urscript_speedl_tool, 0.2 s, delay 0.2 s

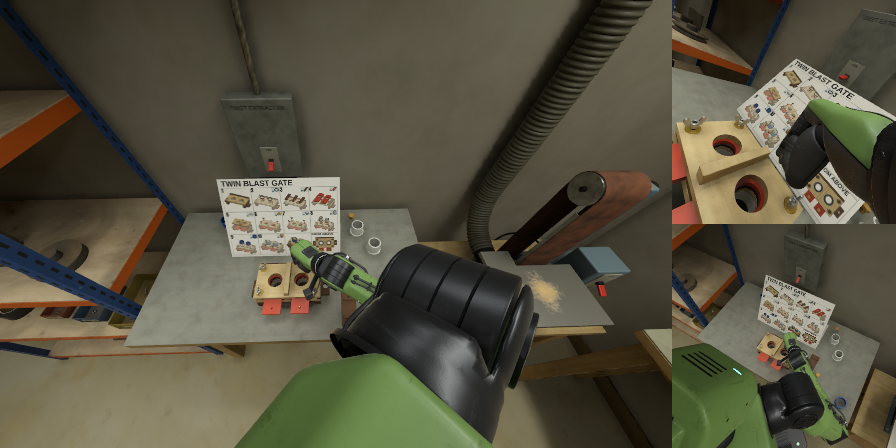R -126 650 359, -30 93 22, -59 -36 72, 0, tips 21 44 80, 17 48 124, 6 43 75, -10 40 66. Base. Head -49 52. Camera 778, 0 78 62, 100 0 0

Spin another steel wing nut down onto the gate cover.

speedl(in_tool([0.093, 0.075, 0.053, 0.04, 0.03, 0.01]), a=5)
rq_move(255)
set_thumb([0.000, 0.000, 0.000])
set_index([0.000, 0.000, 0.000])
set_middle([0.000, 0.000, 0.000])
set_ring([0.000, 0.000, 0.000])
set_base([0.000, 0.000, 0.00])
set_head([0.00, 0.00])
